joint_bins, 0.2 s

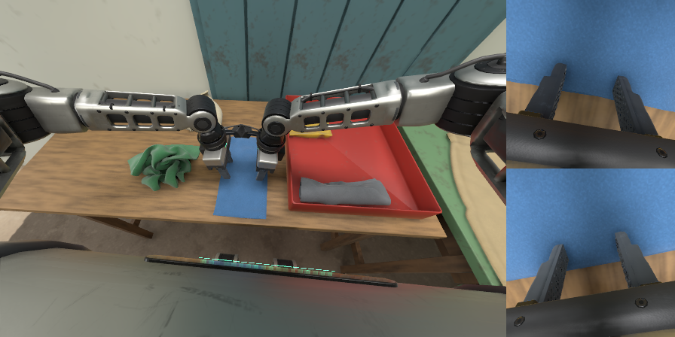R joints 84 16 -109 97 82 -62 -9, 388 9 821, 0 14 -99, 100 3 0, 51. L joints 75 40 -99 109 75 -69 -17, 385 111 821, 0 -14 -99, -100 -2 0, 50. Torso joints 411. Base. Head 5 58. Camera 109 6 1269, 53 5 -85, 9 -100 0

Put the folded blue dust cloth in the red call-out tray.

128 128 128 128 128 128 128 117 128 128 128 128 128 128 128 116 128 128 128 128 128 128
